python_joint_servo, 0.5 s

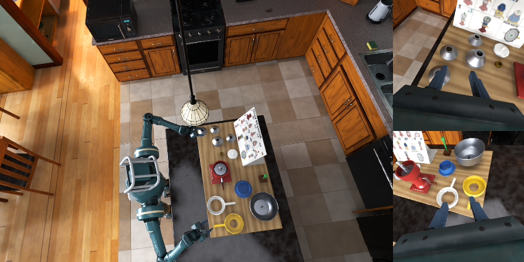R joints 11 65 23 127 -97 87 7, 422 -344 1219, 64 30 -70, 42 -91 -1, 49. L joints -3 80 -6 121 -137 52 49, 486 411 1068, 73 7 -68, 9 -100 0, 52. Torso joints 508. Base. Camera 446 -385 2900, 0 41 -91, 99 -15 -7
right.servo_j([0.191, 1.129, 0.408, 2.214, -1.698, 1.525, 0.115])
right.gripper.move(0.049)
left.servo_j([-0.054, 1.397, -0.103, 2.104, -2.398, 0.900, 0.862])
left.gripper.move(0.052)
torso.move(0.508)
base.move(0.000, 0.000, 0.000)

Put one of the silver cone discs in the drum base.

right.servo_j([0.192, 1.130, 0.407, 2.213, -1.698, 1.526, 0.115])
left.servo_j([-0.471, 1.322, 0.295, 2.032, -2.406, 0.833, 0.776])
